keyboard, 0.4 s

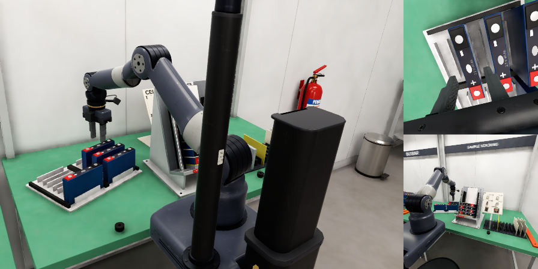R -363 559 1193, 0 100 0, 85 0 -53, 43. Base. Camera 704, 3 40 92, 100 -8 0

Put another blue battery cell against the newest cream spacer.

> f15 w2 e1
